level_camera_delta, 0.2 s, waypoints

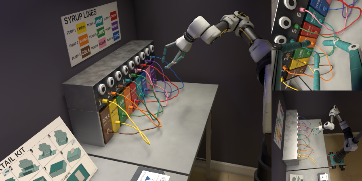R 125 474 1393, -55 74 39, 61 67 -43, 37, tips 0 -25 200, 21 12 200, -21 13 200. Base. Camera 1681, -4 41 91, 99 10 0

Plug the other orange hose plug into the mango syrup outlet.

done
